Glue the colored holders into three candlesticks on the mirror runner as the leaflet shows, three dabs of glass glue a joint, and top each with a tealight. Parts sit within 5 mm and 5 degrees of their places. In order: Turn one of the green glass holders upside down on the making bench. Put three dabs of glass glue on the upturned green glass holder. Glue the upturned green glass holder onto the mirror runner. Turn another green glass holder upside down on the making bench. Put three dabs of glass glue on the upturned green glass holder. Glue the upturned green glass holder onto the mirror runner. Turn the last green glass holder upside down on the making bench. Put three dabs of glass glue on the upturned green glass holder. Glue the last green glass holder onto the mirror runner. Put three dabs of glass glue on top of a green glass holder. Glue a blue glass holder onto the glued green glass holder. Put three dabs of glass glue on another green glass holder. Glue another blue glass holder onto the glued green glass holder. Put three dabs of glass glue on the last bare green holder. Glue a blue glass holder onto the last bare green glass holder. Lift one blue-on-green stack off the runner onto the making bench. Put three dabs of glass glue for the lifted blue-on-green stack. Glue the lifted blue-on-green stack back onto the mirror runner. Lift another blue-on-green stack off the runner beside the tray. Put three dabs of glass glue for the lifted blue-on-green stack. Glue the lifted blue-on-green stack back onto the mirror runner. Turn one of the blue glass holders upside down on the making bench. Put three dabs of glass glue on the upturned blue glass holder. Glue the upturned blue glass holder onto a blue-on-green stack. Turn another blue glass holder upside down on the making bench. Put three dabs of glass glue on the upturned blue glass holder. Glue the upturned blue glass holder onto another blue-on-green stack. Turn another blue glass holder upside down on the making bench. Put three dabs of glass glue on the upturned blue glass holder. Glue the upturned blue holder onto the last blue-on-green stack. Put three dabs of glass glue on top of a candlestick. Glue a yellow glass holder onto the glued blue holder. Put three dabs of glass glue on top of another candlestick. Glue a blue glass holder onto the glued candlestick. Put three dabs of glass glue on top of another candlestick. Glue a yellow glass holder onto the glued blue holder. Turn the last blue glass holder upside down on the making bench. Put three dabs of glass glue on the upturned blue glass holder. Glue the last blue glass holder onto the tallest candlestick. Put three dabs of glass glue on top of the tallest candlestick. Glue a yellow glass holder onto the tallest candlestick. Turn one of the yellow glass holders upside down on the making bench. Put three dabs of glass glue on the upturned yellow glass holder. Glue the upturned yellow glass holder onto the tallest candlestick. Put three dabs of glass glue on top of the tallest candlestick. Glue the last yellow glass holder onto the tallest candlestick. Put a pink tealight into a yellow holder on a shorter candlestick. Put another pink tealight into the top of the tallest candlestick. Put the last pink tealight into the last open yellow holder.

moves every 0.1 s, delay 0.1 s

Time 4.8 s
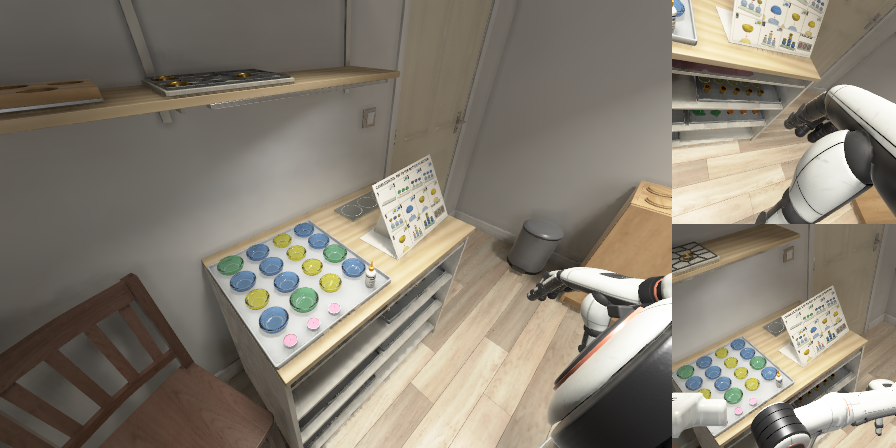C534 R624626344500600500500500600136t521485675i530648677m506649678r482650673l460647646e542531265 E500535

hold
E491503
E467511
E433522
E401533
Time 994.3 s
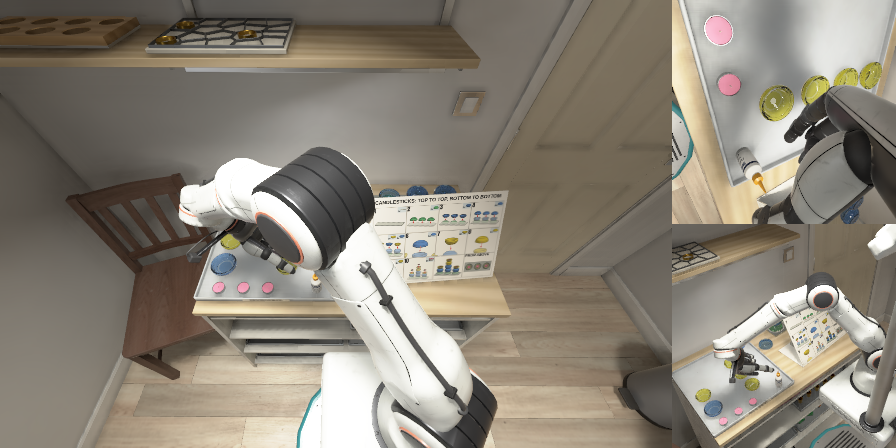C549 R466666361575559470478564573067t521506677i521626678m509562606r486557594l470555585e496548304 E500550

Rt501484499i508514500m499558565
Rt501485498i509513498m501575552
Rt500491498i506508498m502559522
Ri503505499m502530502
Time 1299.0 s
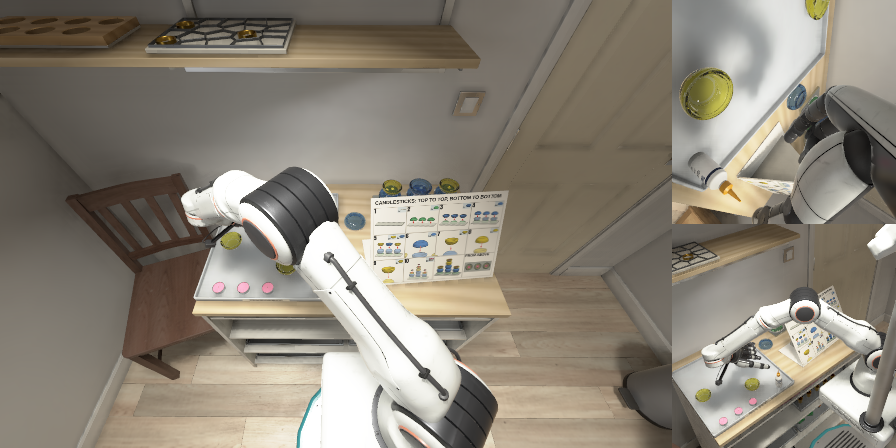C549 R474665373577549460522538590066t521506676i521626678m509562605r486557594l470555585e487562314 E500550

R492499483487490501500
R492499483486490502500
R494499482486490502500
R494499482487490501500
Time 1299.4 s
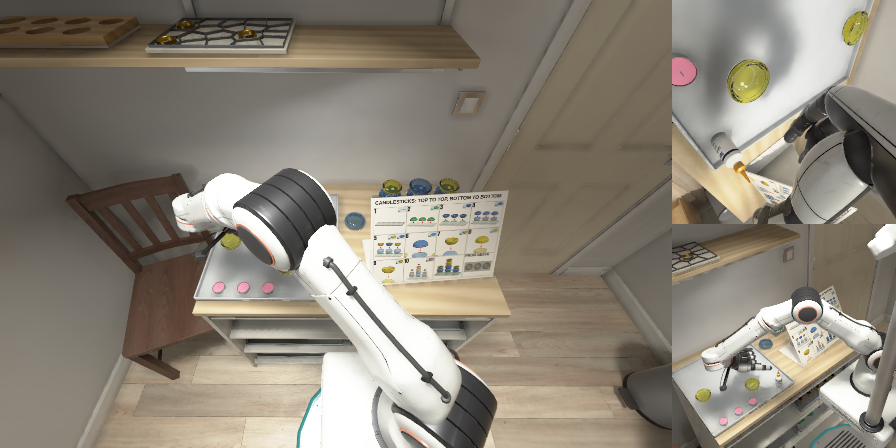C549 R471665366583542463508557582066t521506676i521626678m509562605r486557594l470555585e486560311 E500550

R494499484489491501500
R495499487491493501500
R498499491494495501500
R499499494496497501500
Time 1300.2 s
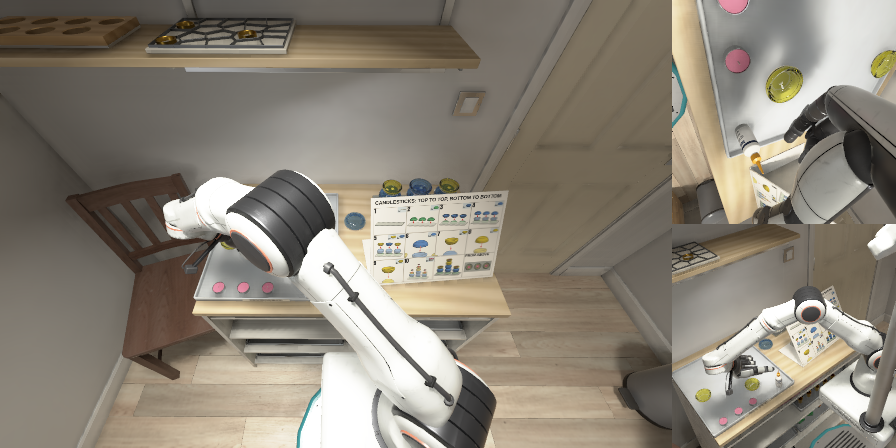C549 R468665359588537469495571571066t521506676i521626678m509562605r486557594l470555585e486558307 E500550

Ri500501500
Rt500498501i502504501m500500506
Rt500491501i505511501m499504529
Rt500484500i508516500m498534559
Rt500483498i508513499m499567560
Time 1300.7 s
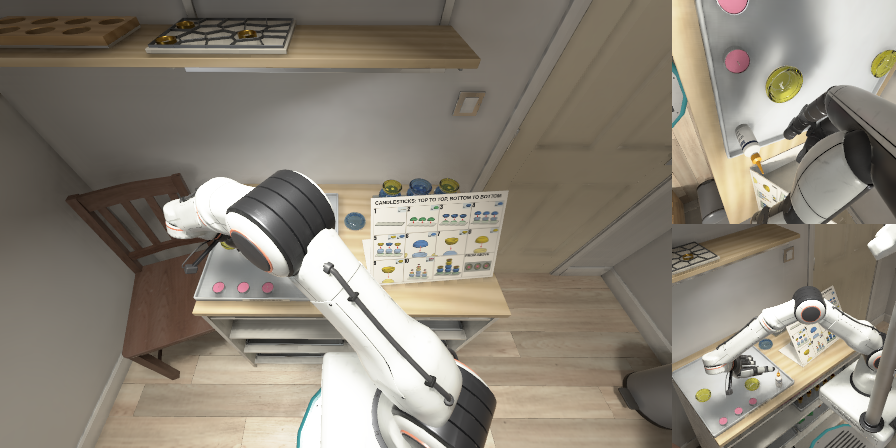C549 R468665359588537469495571571078t521500677i525635679m508563627r486557594l470555585e486558307 E500550

Rt500488498i507510498m502578537
Rm502544513
Rm501524501
hold
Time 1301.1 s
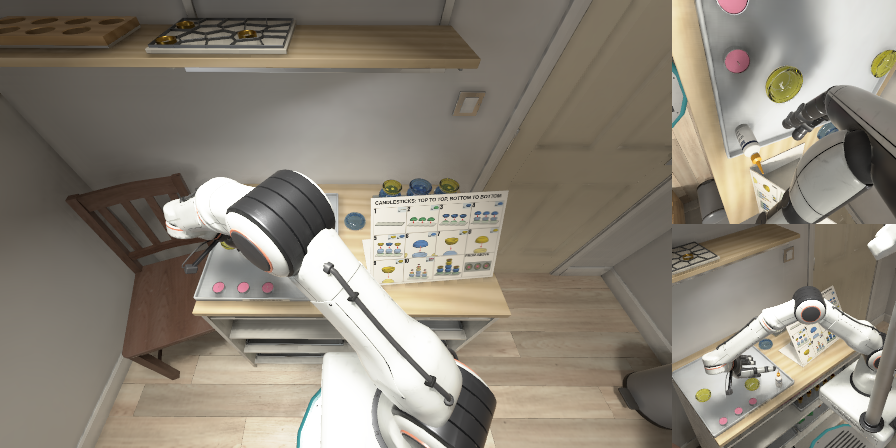C549 R468665359588537469495571571136t521485675i533648677m509641679r486557594l470555585e486558307 E500550

hold
R501499497498499500500t500510502i500495501m500493500
R500500494496497501500t500515502i500489501m500488500
R498500491494494501500t500514501i500488501m500488500
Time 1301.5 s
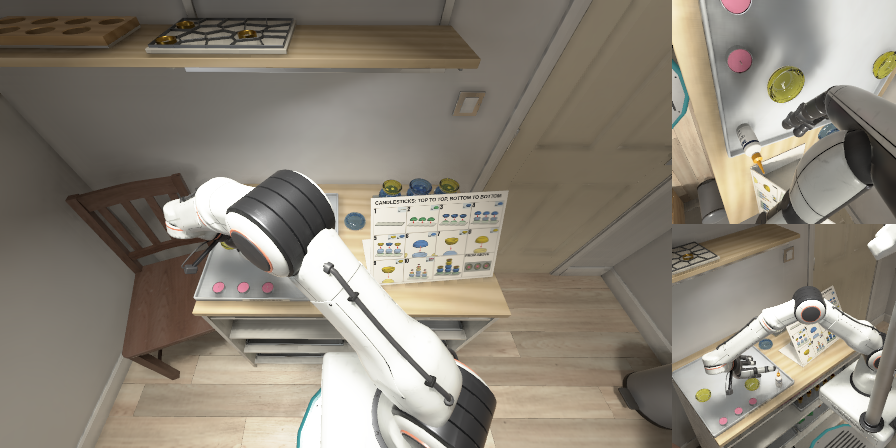C549 R468665359588536469494572569132t521490677i533644678m509644678r486557594l470555585e486558307 E500550

R496500488492491501500t500510500i500490500m500489500
R496501486489489501500t500508500i500490500m500488500
R496501485488488501500t500510500i500491500m500488500
R496501484488488502500t500509500i501490500m500488500
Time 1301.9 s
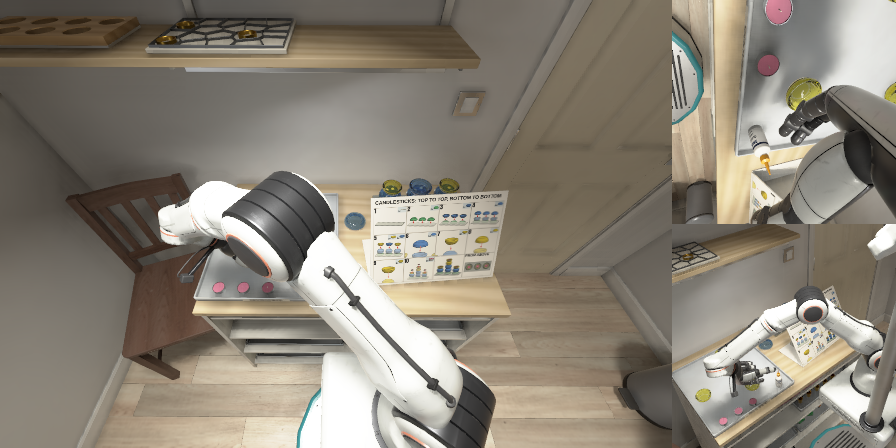C549 R466665354592533478484581556102t521505677i533629679m509628678r486557594l470555585e485557305 E500550

R495501483487488502500t500508500i501490500m500488500
R496502484488489501500t500508500i500491500m500488500
R497503484488488501500t500508500i500490500m500495500
R498502484488488501500t500508500i500496500m500495500
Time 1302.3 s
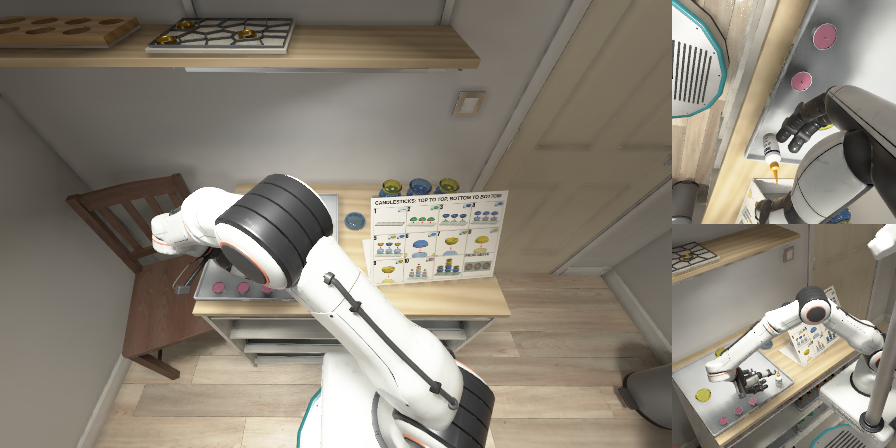C549 R464666348594531490474590536077t521516677i534617679m508613678r486557594l470555585e485556302 E500550

R499502485488487501500t500502500i500495500
R500502485488487500500t500502500i500497500
R500503485488487500500t500501499i500498499
R500504486489487500500t500506499i500496499m500497499r500500498l501500498
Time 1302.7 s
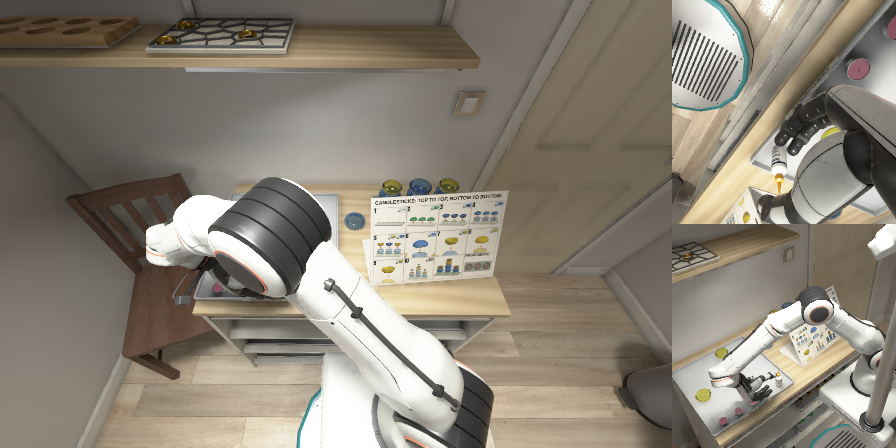C549 R463668342595531504469594513068t521521677i534611679m508610678r486557594l470555585e485554300 E500550

R501504487489487500500t500501500i500499500m501500500r499500500l501500500
R502504487489487499500r500500501
R503504489490487499500t500499500m500502500r500500501l500500501
R503505489490487499500
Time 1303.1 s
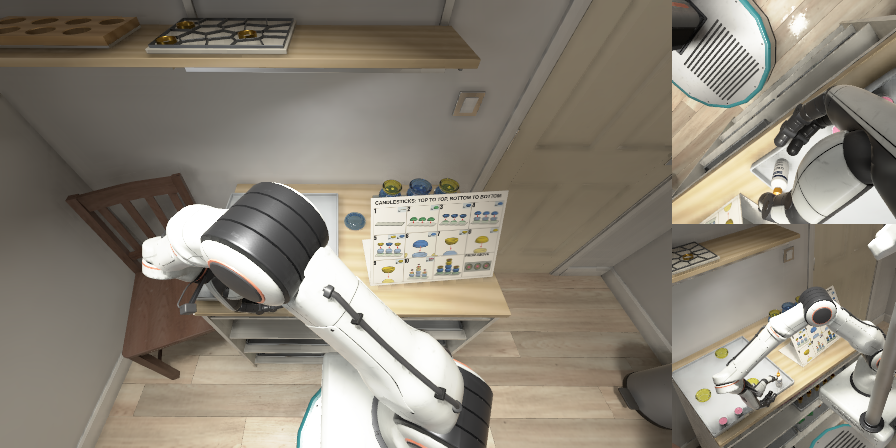C549 R463670337593531519470595490065t521523677i534609678m509609678r486557594l470555585e484553297 E500550

R504505489490487498500
R505505490489486497500
R505505491489486497500
R506505491490486497500
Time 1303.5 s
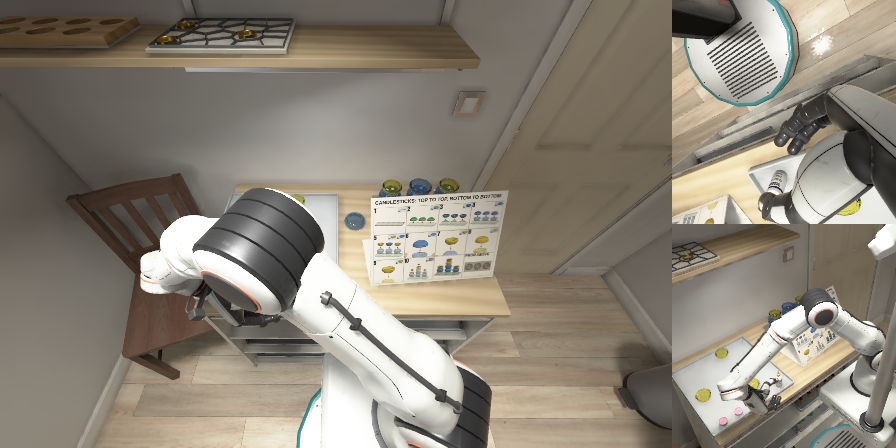C549 R464672334589532533478592469065t521524677i534609678m509610678r486557594l470555585e483553295 E500550

R507505492491486496500
R508506494491486495500
R509506495492486495500
R509505496492486495500
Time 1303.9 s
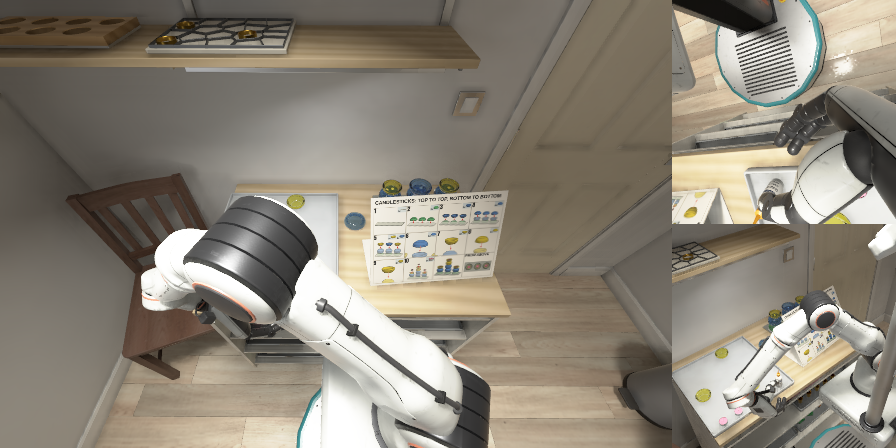C549 R466675332582533548493588453065t521524677i534609678m509610678r486557594l470555585e482554292 E500550

R510505496491486494500
R510505497492486494500
R511505497492486493500
R510504499492486492500
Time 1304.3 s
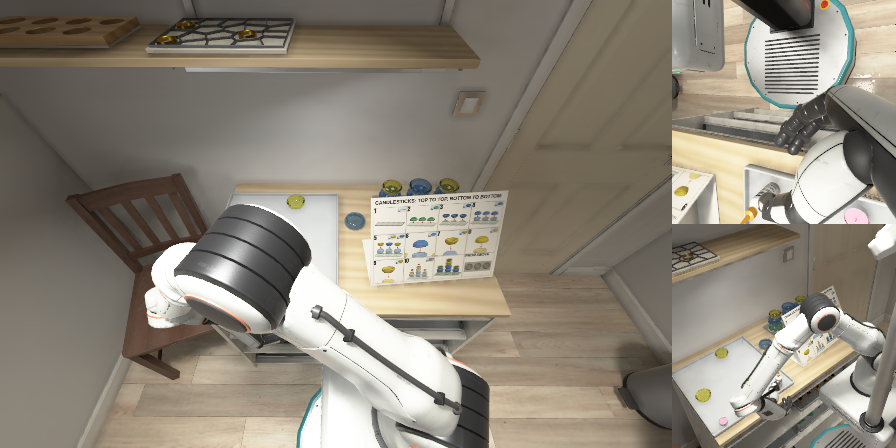C549 R469678331572532561512581443065t521524677i534609678m509610678r486557594l470555585e480554290 E500550

R511504501493486491500
R512504501493487492500
R512504501493487492500
R511503501493487491500
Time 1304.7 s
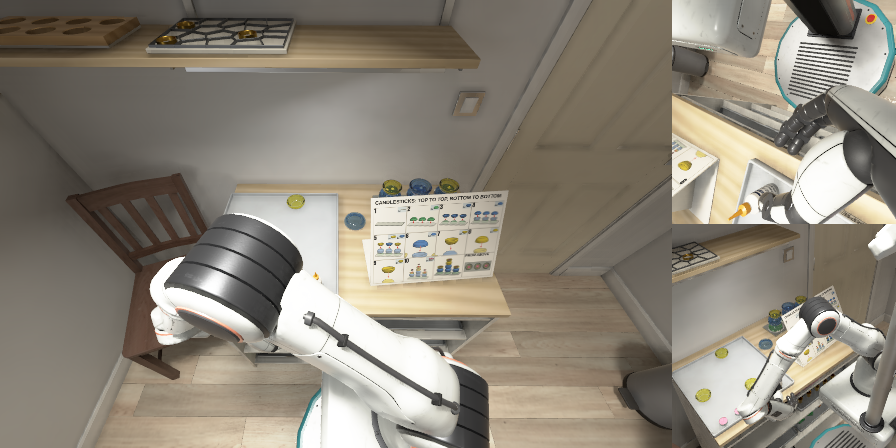C549 R473680332562532572534571439065t521524677i534609678m509610678r486557594l470555585e478556289 E500550

R510503502494487490500
R510503503494487490500
R509502504494487490500
R509501505494487489500
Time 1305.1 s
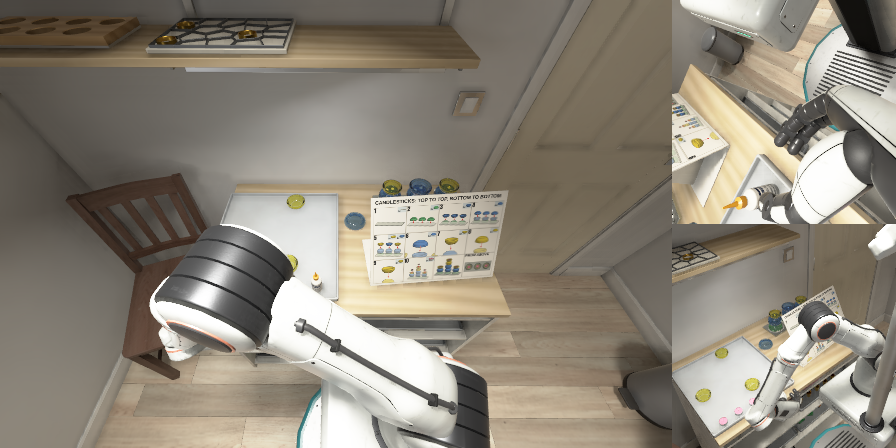C549 R477681334551531580556559441065t521524677i534609678m509610678r486557594l470555585e476558287 E500550

R509501505494487489500
R509501504494487489500
R509501504495487489500
R507501504495488489500
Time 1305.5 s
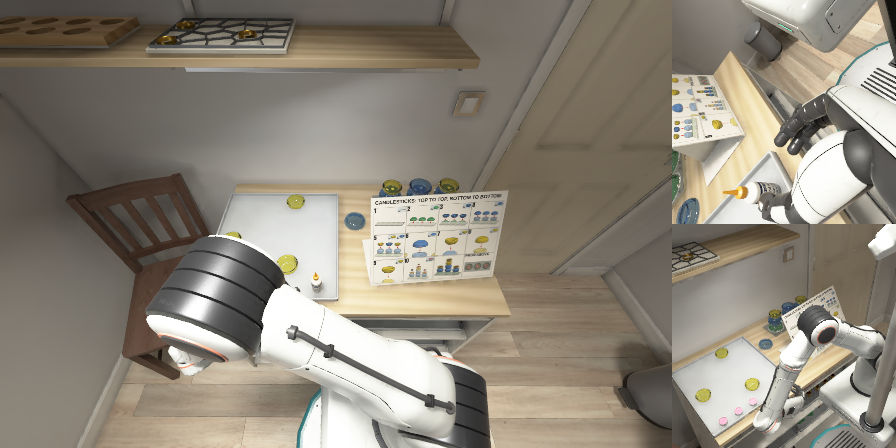C549 R480682336539531586576542450065t521524677i534609678m509610678r486557594l470555585e473560285 E500550

R506501504495488488500
R506501504495488488500
R506501504495489488500
R505500504495488488500
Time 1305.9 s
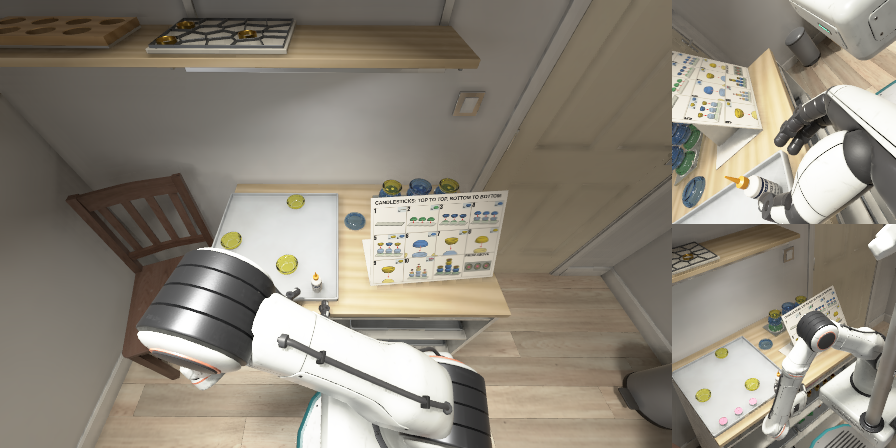C549 R482683338528533590590523463065t521524677i534609678m509610678r486557594l470555585e471563284 E500550

R504500504496488488500
R504500504496490489500
R504500504497492491500
R503500503498494494500
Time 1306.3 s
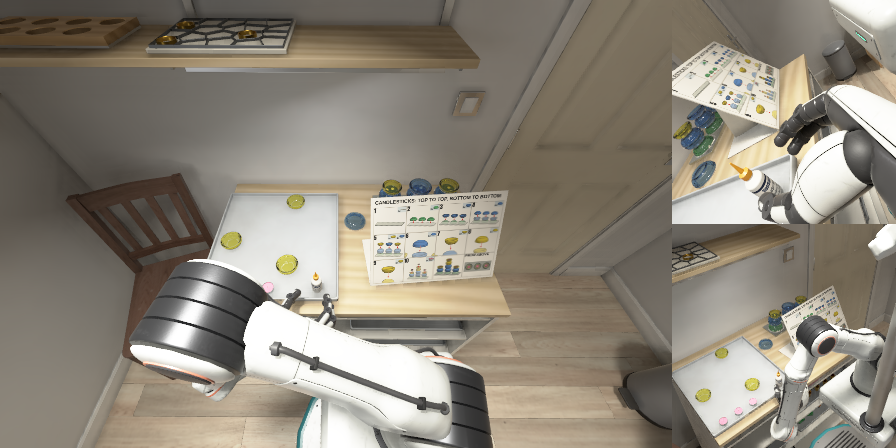C549 R483683340519535592597505478065t521524677i534609678m509610678r486557594l470555585e469565282 E500550

R503500502499496496500
hold
R501500500
hold
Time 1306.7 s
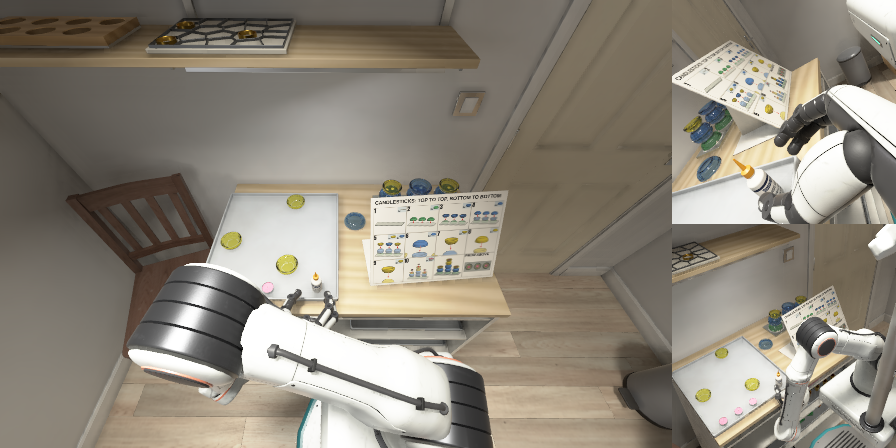C549 R483683341517536592598500482065t521524677i534609678m509610678r486557594l470555585e468566281 E500550

hold
hold
hold
R501500501
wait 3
R501501502
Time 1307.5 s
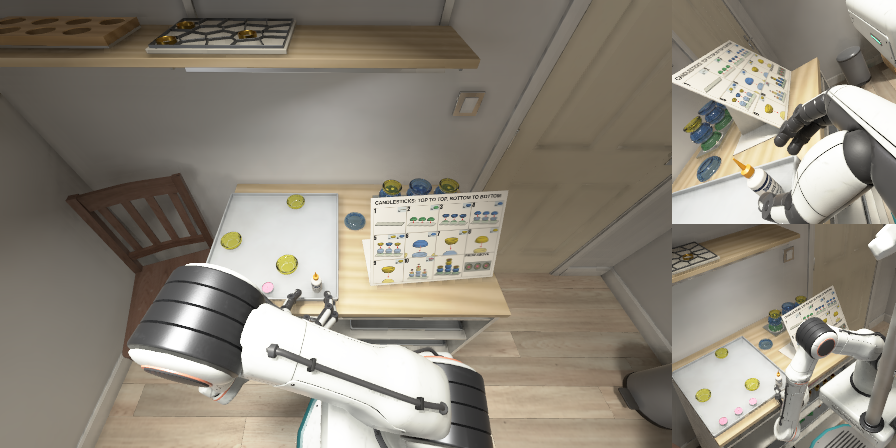C549 R483684341517536592598500482065t521524677i534609678m509610678r486557594l470555585e468566281 E500550

R501503504
R502505508
R503506511
R504507513
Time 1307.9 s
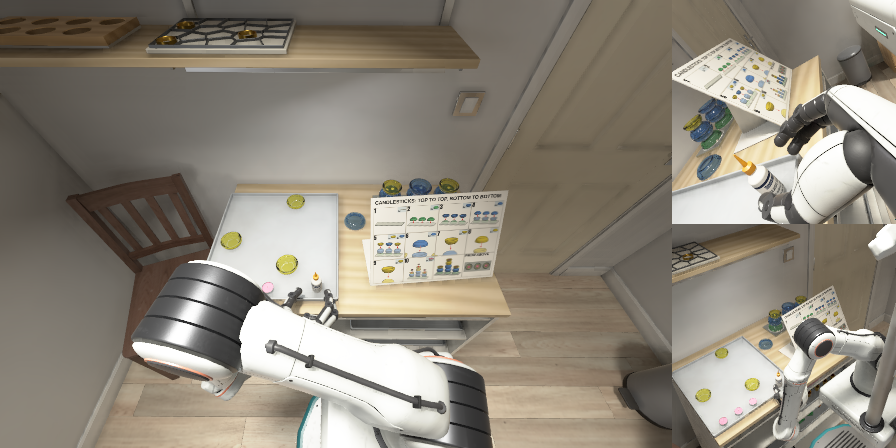C549 R483685344517536592598500482065t521524677i534609678m509610678r486557594l470555585e467567283 E500550

R504507514
R504507513
R504507512
R503506511
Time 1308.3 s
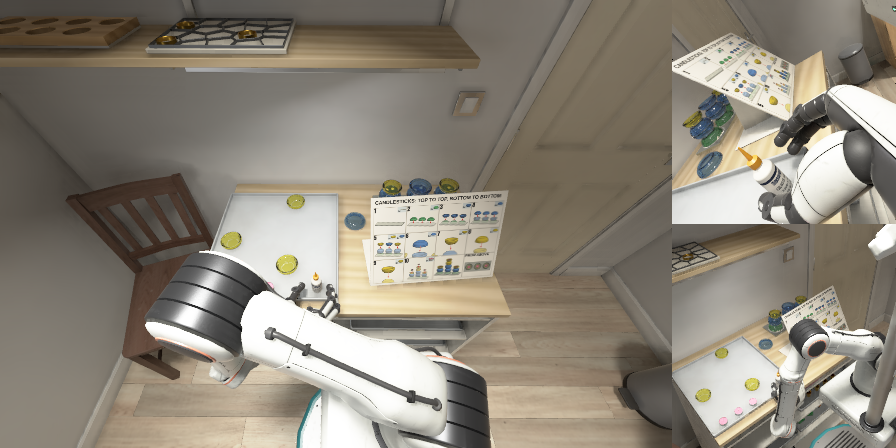C549 R485689350517536592598500482065t521524677i534609678m509610678r486557594l470555585e467570288 E500550

R503505510
R502504508
R502503508
R502502505
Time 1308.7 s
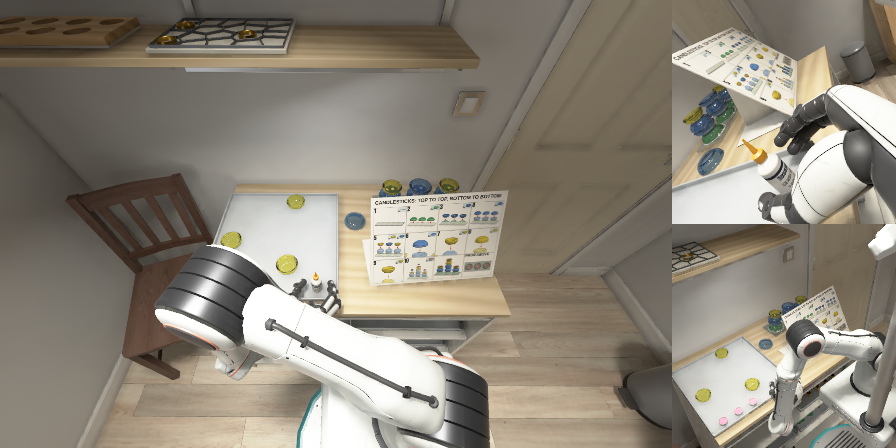C549 R486691354517536592598500482065t521524677i534609678m509610678r486557594l470555585e466573291 E500550

R501501503
hold
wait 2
Rt500505500i500494500m500495500
hold
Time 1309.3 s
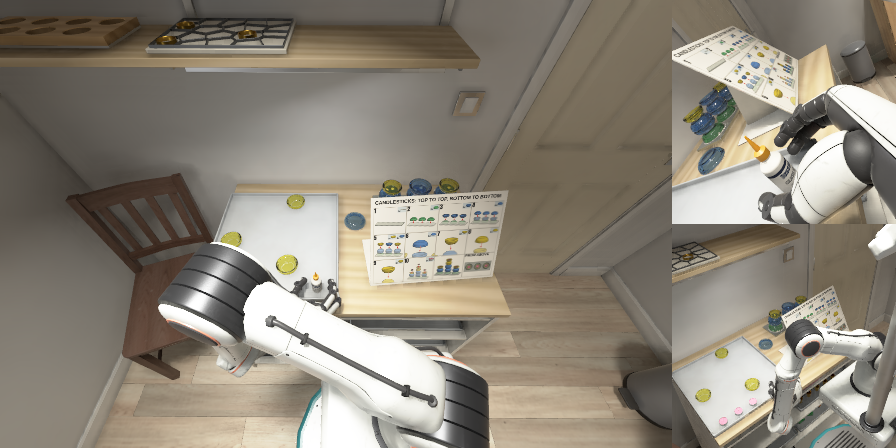C549 R486692355517536592598500482065t521524677i534609678m509610678r486557594l470555585e466573293 E500550

Rt500505500i500494500m500495500
Rt500504500i500494500m500496500
Rt500504500i500494500m500496500
Rt500504500i500494500m500496500
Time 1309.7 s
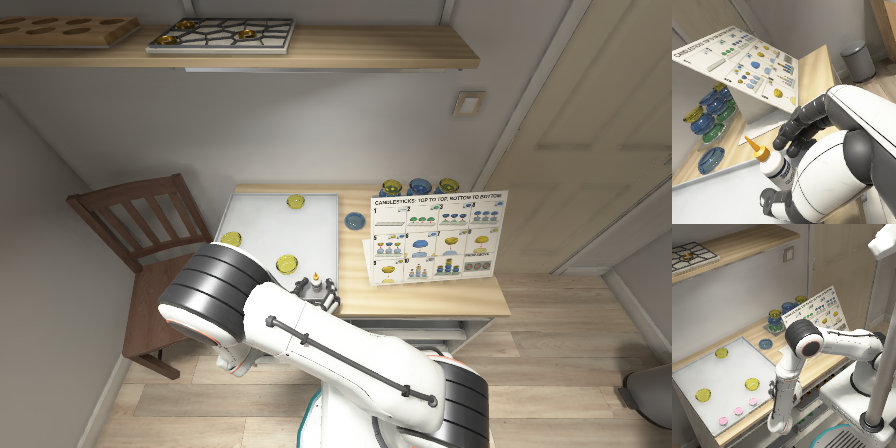C549 R486692355517536592598500482052t522529677i534602678m509604678r486557594l470555585e466573293 E500550

Rt500504500i500494500m500496500
Rt500504500i500494500m500496500
Rt500504500i500494500m500496500
Rt500504500i500494500m500496500
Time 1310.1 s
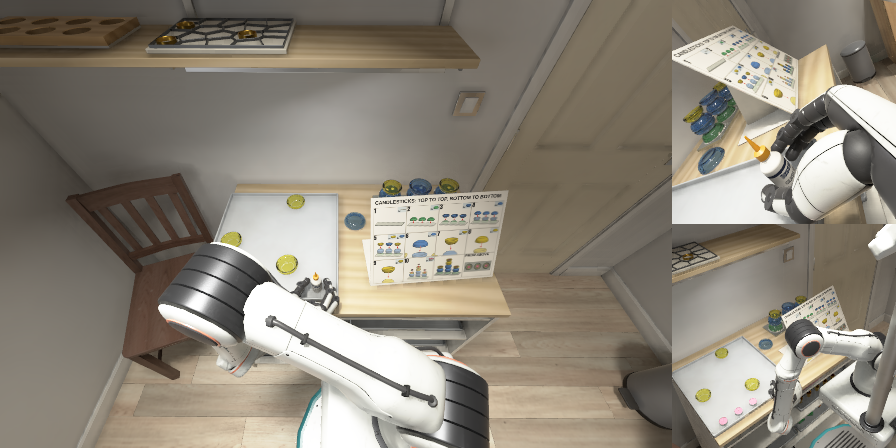C549 R486692355517536592598500482041t522534677i534593678m509598678r486557594l470555585e466573293 E500550

Rt500504500i500494500m500496500
Rt499505500i500494500m500496500
Rt499500500i500498499m500496500
Rm500496500
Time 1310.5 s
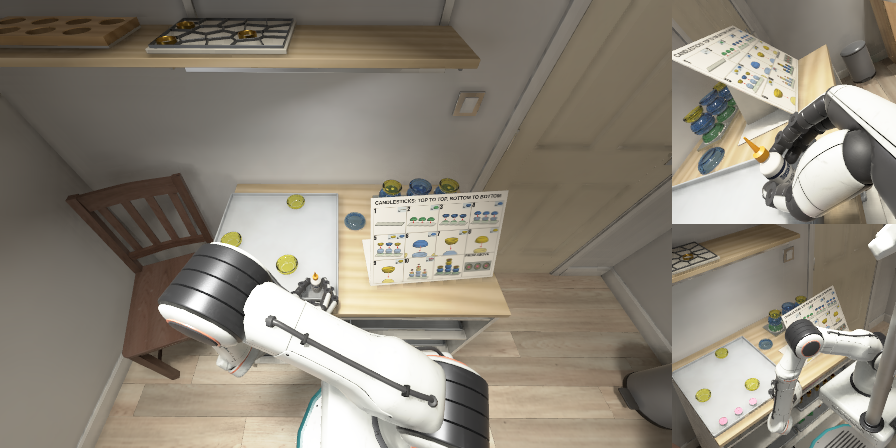C549 R486692355517536592598500482031t522538677i534587679m509593678r486557594l470555585e466573293 E500550

Rm500496500
Rm500496500
Ri499500500m500496500
Rt500504499m501500500
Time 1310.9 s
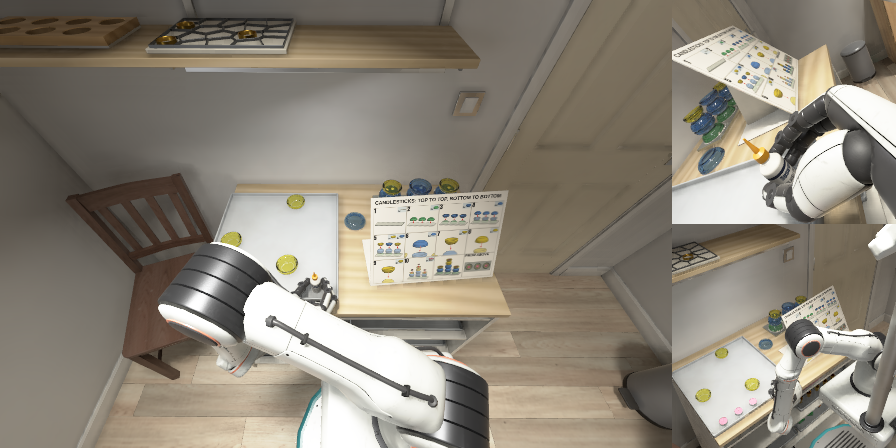C549 R486692355517536592598500482030t521536677i534587678m509589678r486557594l470555585e466573293 E500550

Rt500508498i499498499m500500499r500500497l500501497
Rr500500496l501500496
Rt500506499m500497499r500500496l501501496
Rr500500496l501501496
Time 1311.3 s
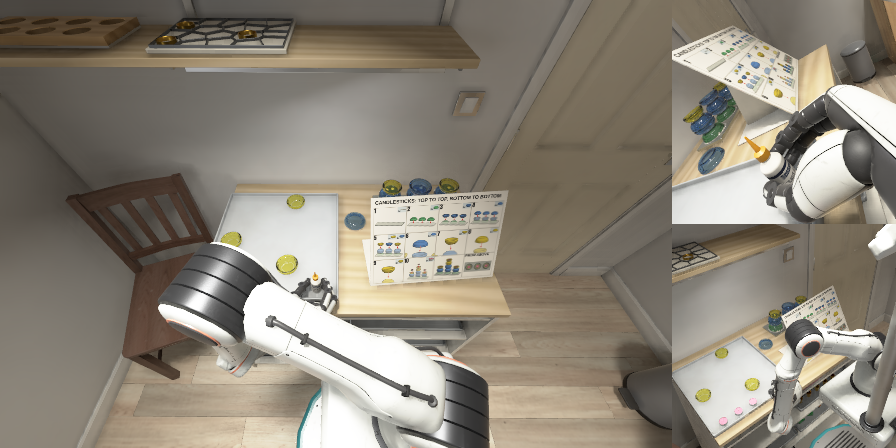C549 R486692355517536592598500482028t521539676i533587678m509589678r486557591l470556582e466573293 E500550

Ri500497500r500500496
R501497500r500501496l500501497
R501494499
R502488499
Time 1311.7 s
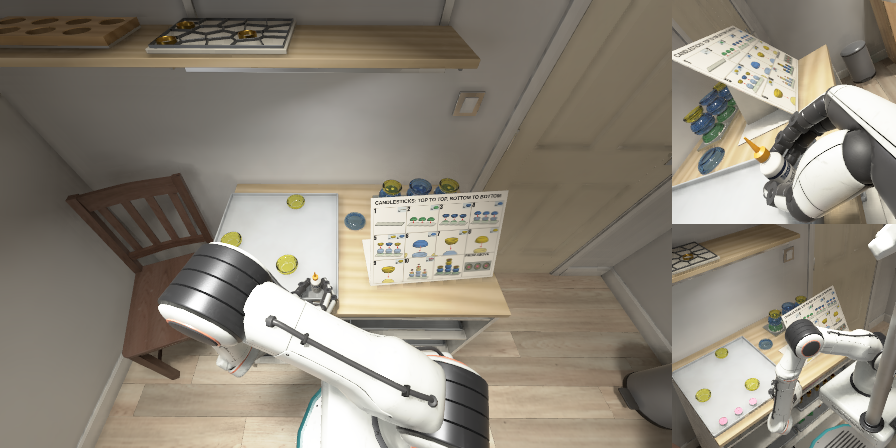C549 R486691355517536592598500482028t521538676i534587678m509589678r486557586l470557578e466573293 E500550

R502480498t501505499r499502498l500500499
R501476499
R500474500502501501500
R500477504504504503500
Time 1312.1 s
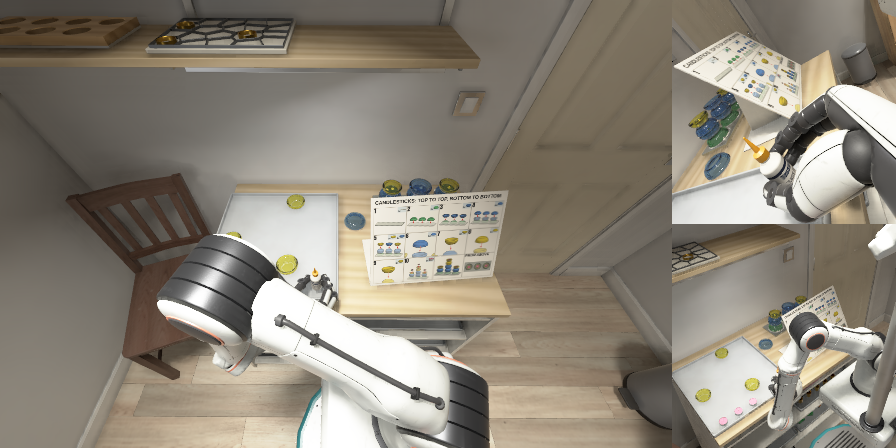C549 R486684355516536592598500483028t521538676i534587678m509589678r486559584l469558576e470566291 E500550

R500482509506506505500
R500487514509508507500
R501492517511510508500
R501494518512510508500
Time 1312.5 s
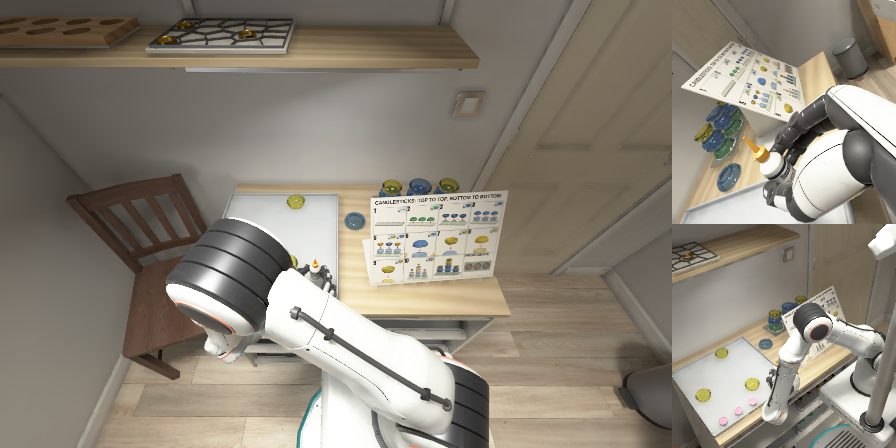C549 R486675359522530593596509475028t521538676i534587678m509589678r485559584l469558576e474562293 E500550

R502493519512510509500
R502493518512509509500
R503493518512509509500
R504493518513509509500
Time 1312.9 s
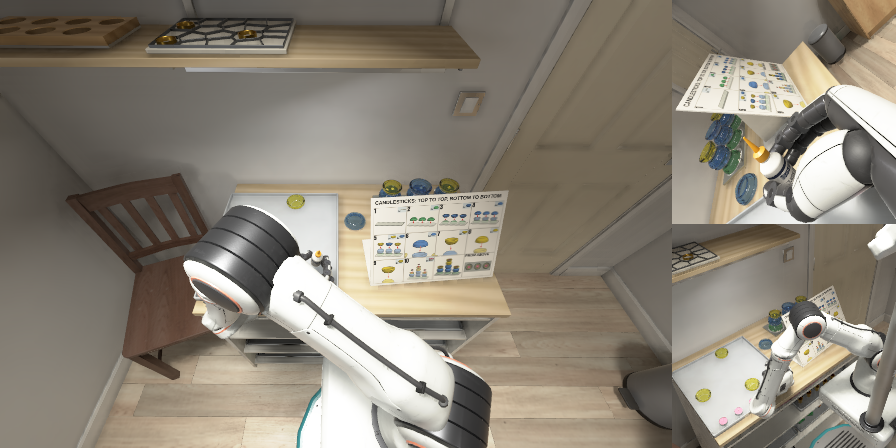C549 R487672367533517593589527463028t521538676i534587678m509589678r485559584l469558576e475564299 E500550

R505493517513508509500
R506493516513507509500
R506493516514507509500
R507493516513507508500
